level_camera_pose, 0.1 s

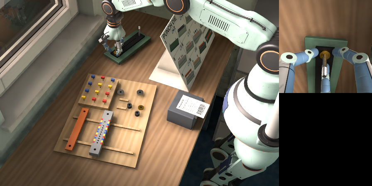R -98 1103 1228, 1 100 0, -41 1 91, 35, tips 0 -26 146, 22 13 147, -22 13 147. Base. Camera 1149, 1 75 66, 100 -1 0
R476776557501600500459501591035t500500500i500500500m500500500 B500500500

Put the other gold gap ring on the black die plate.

R476770557t500500501i500501500
